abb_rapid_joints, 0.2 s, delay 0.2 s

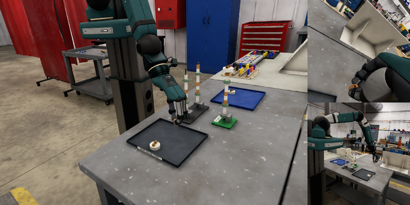R joints -61 65 85 -8 0, 363 570 170, 0 0 -100, 49 87 0, 9, tips 15 35 124, 21 59 125, 4 60 125. Torso joints 877. Base. Camera 838 821 473, -75 -52 -42, -54 84 -8
MoveAbsJ [-60.6,65.2,85.4,-7.7,0.1], vmax, fine, tool0;
g_MoveTo 9.1;
Set_thumb [15.2,35.4,123.9];
Set_index [21.5,58.7,124.8];
Set_middle [4.3,60.2,124.6];
Set_torso [876.8];
Set_base [0.0,0.0,0.0];

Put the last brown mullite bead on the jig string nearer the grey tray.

MoveAbsJ [-60.6,57.1,89.5,-3.6,0.1], vmax, fine, tool0;
g_MoveTo 6.6;
Set_thumb [15.2,37.4,122.9];
Set_index [21.2,57.7,124.9];
Set_middle [4.3,60.7,124.6];
Set_base [0.2,0.0,0.0];
